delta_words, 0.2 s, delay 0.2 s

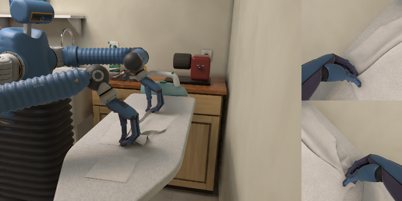R -83 398 852, -4 100 1, 97 4 -24, 3, tips 15 30 145, 22 48 139, 5 48 141, -10 47 138. L 5 399 1187, -4 100 1, -97 -4 24, 13, tips 15 -27 144, 23 -55 141, 6 -55 141, -11 -54 137. Camera 1294, 0 29 96, 100 -2 0

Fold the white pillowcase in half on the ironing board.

R down 7 tipaway 0 close 3t500502500i501499501m500497500r500496500 L right 1 down 5 away 1 tipaway 0 close 13t501481499i499508497m500505498r500504500
